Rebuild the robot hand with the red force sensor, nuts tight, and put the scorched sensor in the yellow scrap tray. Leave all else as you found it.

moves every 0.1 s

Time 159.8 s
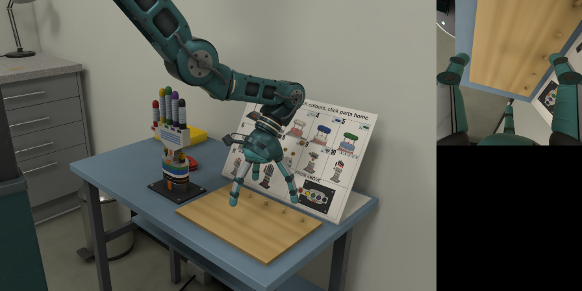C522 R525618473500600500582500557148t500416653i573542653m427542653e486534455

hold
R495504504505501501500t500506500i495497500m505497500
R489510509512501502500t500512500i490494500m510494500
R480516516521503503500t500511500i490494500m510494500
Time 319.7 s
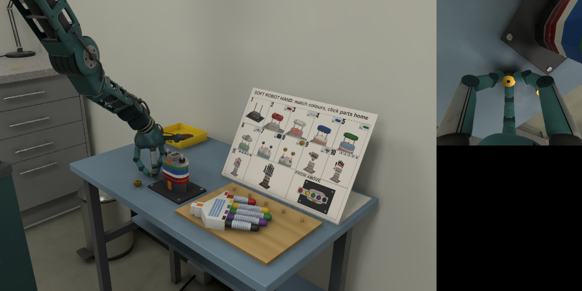C522 R445640546500600500437500422018t500481652i514508651m486508651e417537488

R500480500
R500469500t500519490m522487485
R499456500
R500448499
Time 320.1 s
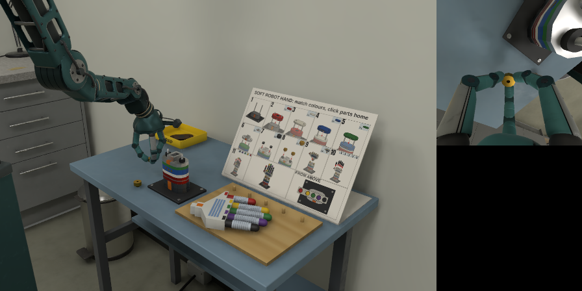C522 R445628546500600500437500422017t500481651i514508650m486508651e412543476

R502444497500501500500
R507447493500502500500
R519462482500505501500
R530480471499509501500
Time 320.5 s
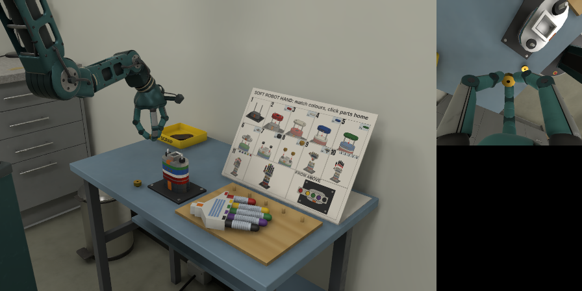C522 R450607541500600500434500425017t500481651i514508650m486508651e411546469

R533495467499510500500
R528501472500508500500
R519504481500505500500
R512502489499503499500
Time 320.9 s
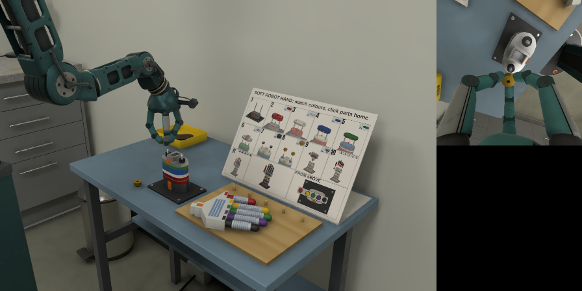C522 R460607531499600500427500432017t500481651i514508650m486508651e412547463

R505501495499502499500
R502500498
hold
hold
hold
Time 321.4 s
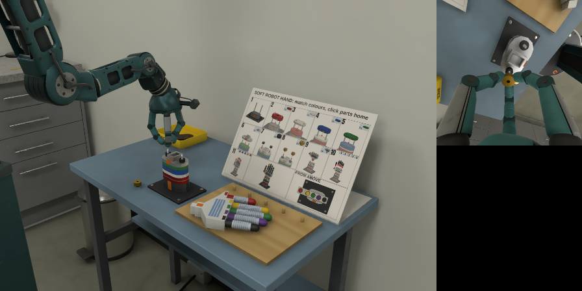C522 R461607530500600500426500433017t500481651i514508650m486508651e412547463

R499503500
R499506499
R499508499t500520489i479487486
R500509499
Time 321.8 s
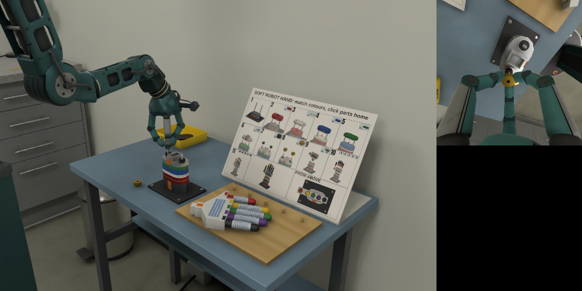C522 R461609530500600500426500433017t500481651i514508650m486508651e412547463

R500509500i479487486
R500508500i479486486
Ri479486486m521487485
Ri479486486m521486486
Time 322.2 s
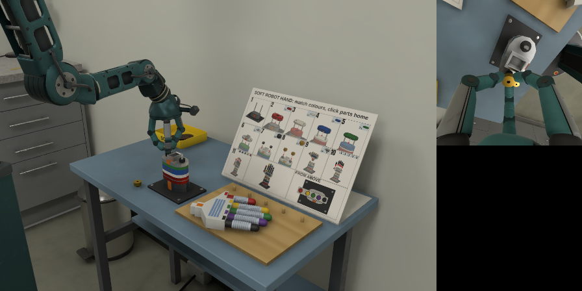C522 R461612530500600500426500433017t500482651i514508650m486508651e412547463

Rt500519490i479486486m521486486
Ri479486486m521486486
R500502500500503501500i479486486m521486486
R500502500500519501500i479486486m521486486
R500502500500537500500i479486486m521486486
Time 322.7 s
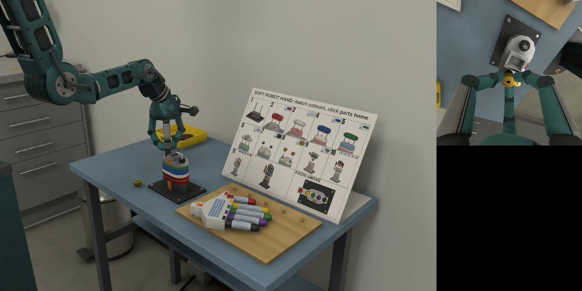C522 R461612530500600500419500441017t500482651i514508650m486508651e412547464

R500502501499549500500i479486487m521486486
R500502501499556500500i479486487m521486486
R500502501500559500500i479486487m521486486
R500502501500559500500i479486486m521486486
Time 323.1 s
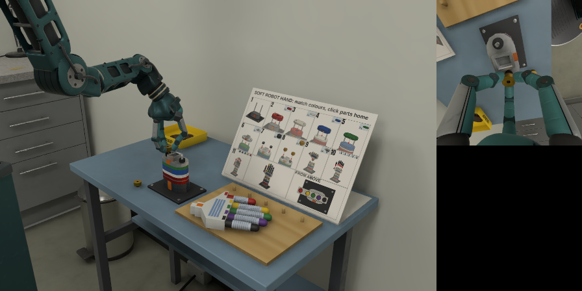C522 R461612530500600501401500511017t500482651i514508651m486508651e414544473

R501502501499559500500i479486486m521486486
R501502501499559501500i479486486m521486486
R501502501499559501500i479486486m521486486
R501502501500559501500i479486486m521486486
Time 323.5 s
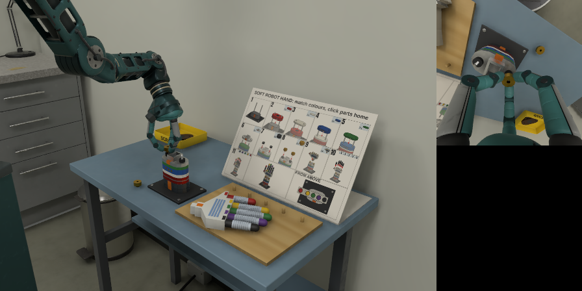C522 R461612530500600501433499575017t500482651i514508651m486508651e422536488

R502502500500559500500i479486486m521486486
R502502500500560501500i479486486m521486486
R502502500499560501500i479486486m521486486
R502502500499560501500i479486486m521486486
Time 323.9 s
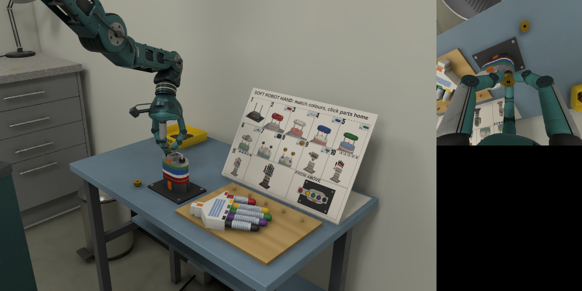C522 R461612530501600501521499598017t500481651i514508651m486508651e434524498

R501502499500559501500i479486486m521486486
R501502499501559500500i480486486m520486486
R501502499501559500500i480486486m520486486
R501502499501559500500i480486486m520486486
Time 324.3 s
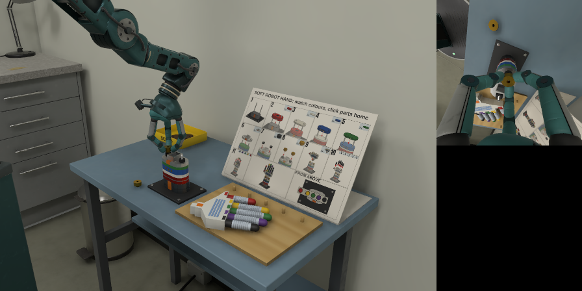C522 R462612530501600500586499550017t500481651i514508651m486508651e439524493

R501502499501560501500i480486486m520486486
R501502499501560501500i480486486m520486486
R500502499501559500500i480486486m520486486
R500502499500559500500i480486486m520486486
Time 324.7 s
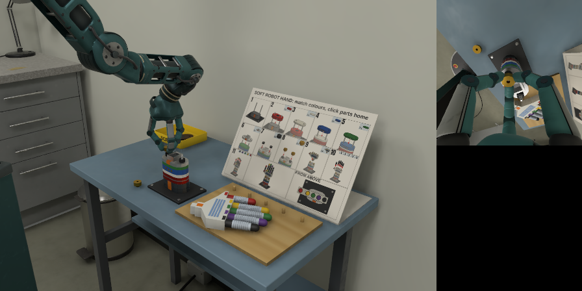C522 R462612530500600500595499470017t500481651i514508650m486508651e434536480

R500502499500560500500i480486486m520486486
R500502499501560500500i480486486m520486486
R499502499501559499500i480486486m520486486
R499502499500559499500i480485486m520486486
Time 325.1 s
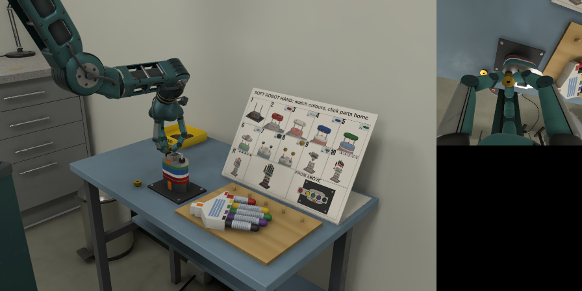C522 R461612529500600499541499409017t500481651i514508650m486508651e423544468

R499502500500557500500i480485486m520486486
R499502500501553500500i480485486m520486486
R499502500501544499500t500513494i487490492m514490492
R500502500500526499500t500503499i497497499m503498499
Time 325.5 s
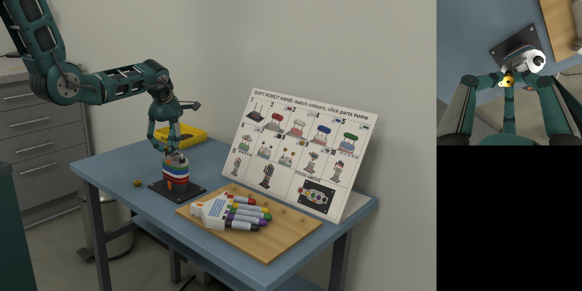C522 R461612530499600500469500405017t500481651i514508651m486508651e414547462

R500502500t500499500i501500500m499500500
Rt500499500i501501500
Rt500498500i501501500m499501500
Rt500498500i502501500m499501500
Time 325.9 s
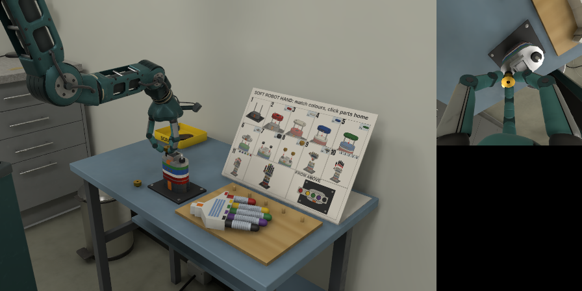C522 R461612530500600500461500408021t500479652i515509651m484509651e413547462

Rt500493500i508505501m492504500
Rt500492500i511507501m490506500
Rt500495501i513508503m492504501
Rt500498501i513507503
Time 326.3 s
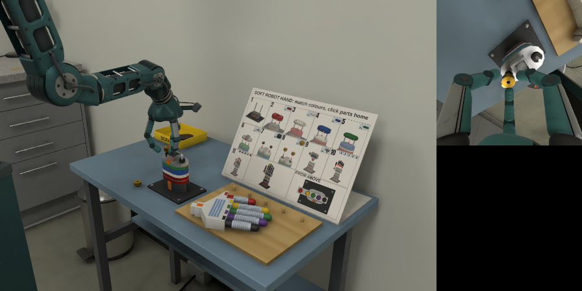C522 R461612530500600500461500408038t500471652i522513651m476514652e413547462

R500500500500495500500i508504503
R501497501500477500500i500500501
R502495501500458500500i496498500
R502496502500447500500
